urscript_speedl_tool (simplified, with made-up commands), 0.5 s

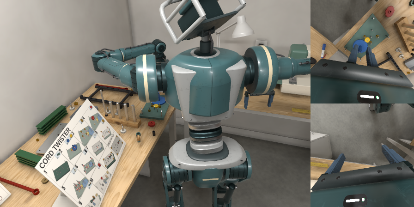R 475 775 1103, 0 100 0, -100 0 -3, 110. L -19 682 1245, 0 100 1, -97 0 -25, 25. Base. Camera 869, -4 55 83, 100 7 0

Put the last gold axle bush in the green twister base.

right: speedl(in_tool([0.000, 0.000, 0.000, 0.00, 0.00, 0.00]), a=5)
right: rq_move(0)
left: speedl(in_tool([-0.067, 0.174, 0.007, 0.00, -0.07, -0.13]), a=5)
left: rq_move(198)
set_base([0.000, 0.000, 0.000])
